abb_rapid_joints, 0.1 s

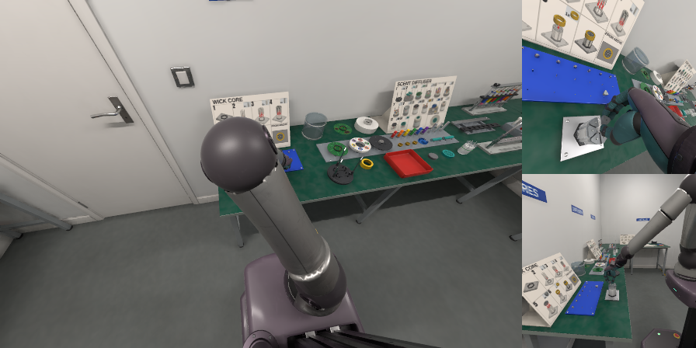R joints -49 33 -50 120 -2 8 42, 508 -10 887, -1 -4 -100, 86 -50 2, 15, tips 15 31 124, 23 61 125, 7 61 125, -10 41 61, -22 40 55. Torso joints 638. Base. Head -9 52. Camera 16 143 1517, 61 -9 -78, -15 -99 0
MoveAbsJ [-49.4,33.1,-50.5,120.4,-1.8,7.6,41.9], vmax, fine, tool0;
g_MoveTo 15.2;
Set_thumb [14.8,30.8,124.0];
Set_index [23.5,60.8,125.2];
Set_middle [6.5,61.2,125.1];
Set_ring [-9.6,41.5,61.0];
Set_little [-21.6,39.8,55.0];
Set_torso [638.1];
Set_base [0.0,0.0,0.0];
Set_head [-8.6,51.6];

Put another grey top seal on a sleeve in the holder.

MoveAbsJ [-49.1,33.5,-50.2,120.5,-1.6,7.2,42.0], vmax, fine, tool0;
g_MoveTo 0.6;
Set_thumb [14.9,35.0,123.2];
Set_index [23.0,58.1,124.4];
Set_middle [6.5,59.5,124.5];
Set_ring [-9.7,41.6,61.0];
Set_little [-21.5,39.9,54.9];
